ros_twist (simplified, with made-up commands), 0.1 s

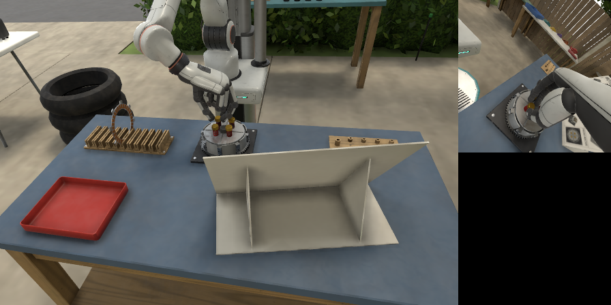R 507 84 109, 3 5 -100, -23 97 5, 16, tips 22 47 176, 34 85 177, 9 85 177, -14 61 79, -31 60 72. Base. Camera 1304 316 636, -75 -19 -64, -19 98 -7

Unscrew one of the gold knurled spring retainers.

twist: {linear: {x: -0.006, y: 0.002, z: 0.019}, angular: {x: -0.03, y: 0.01, z: -1.96}}
gripper: {position: 0.016}
thumb: {thumb_x: 0.000, thumb_y: 0.000, thumb_z: 0.000}
index: {index_x: 0.000, index_y: 0.000, index_z: 0.000}
middle: {middle_x: 0.000, middle_y: 0.000, middle_z: 0.000}
ring: {ring_x: 0.000, ring_y: 0.000, ring_z: 0.000}
little: {little_x: 0.000, little_y: 0.000, little_z: 0.000}
cmd_vel: {linear: {x: 0.000, y: 0.000}, angular: {z: 0.00}}
